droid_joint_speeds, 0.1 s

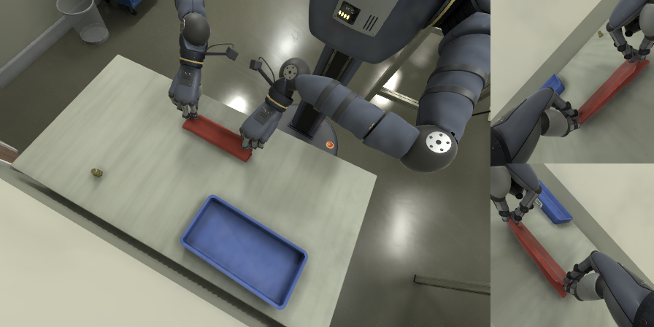R joints 36 73 -51 124 43 -49 37, 496 -272 927, 16 1 -99, 93 34 16, 0, tips 16 39 125, 24 51 126, 6 51 126, -10 43 56, -22 42 51. L joints 77 9 -97 108 -151 89 -88, 483 -82 928, 16 1 -99, -97 17 -15, 0, tips 15 -39 126, 24 -50 126, 6 -51 126, -10 -43 56, -22 -42 51. Torso joints 707. Camera 756 48 1536, -33 -16 -93, -54 84 5

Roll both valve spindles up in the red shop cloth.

[-0.10, 0.10, 0.00, 0.12, -0.10, 0.05, 0.12, 0.99, 0.000, 0.000, 0.000, 0.000, 0.000, 0.000, 0.000, 0.000, 0.000, 0.000, 0.000, 0.000, 0.000, 0.000, 0.000, -0.03, -0.03, -0.03, 0.09, -0.04, 0.09, 0.08, 1.00, 0.000, 0.000, 0.000, 0.000, 0.000, 0.000, 0.000, 0.000, 0.000, 0.000, 0.000, 0.000, 0.000, 0.000, 0.000, 0.000]
